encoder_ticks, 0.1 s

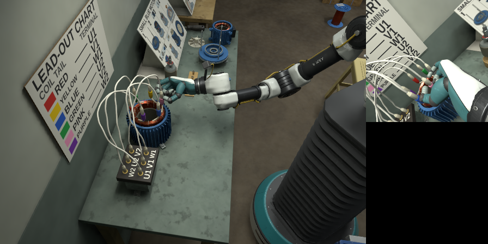R joints 17 26 89 -23 -37 132, 622 -455 196, 96 17 -23, 16 -99 -3, 15, tips 18 26 107, 17 67 108, 6 44 67, -10 43 59, -21 40 54. Torso joints 337. Base. Camera 888 214 911, -31 -56 -77, -88 48 0
2237,2341,3057,1782,1629,3548,15,18,26,107,17,67,108,6,44,67,-10,43,59,-21,40,54,337,0,0,2048

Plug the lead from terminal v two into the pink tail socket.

2235,2342,3060,1783,1627,3548,13,17,27,107,17,67,107,6,44,72,-10,41,62,-21,38,57,337,0,0,2048
